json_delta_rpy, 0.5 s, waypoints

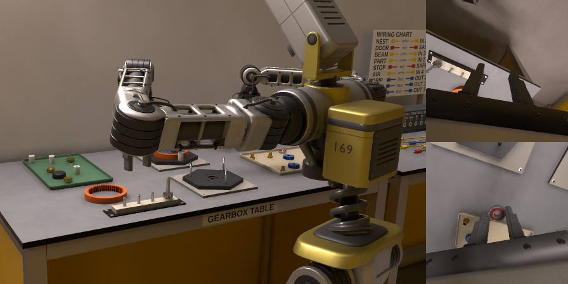R 466 -249 957, 0 -1 -100, 97 25 -1, 29. L 320 330 1022, 0 0 -100, 0 100 0, 45. Base. Camera -666 1165 1409, 65 -72 -25, -73 -68 4

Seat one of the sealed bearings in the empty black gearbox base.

{"right": {"position": {"x": -9.6, "y": 122.9, "z": 6.0}, "rotation": {"roll": 0.6, "pitch": -0.2, "yaw": 0.0}, "grip": 0.00}, "left": {"position": {"x": -0.1, "y": 0.1, "z": -0.1}}, "base": {"forward": -0.2, "left": 0.0, "turn_left": 0.0}}
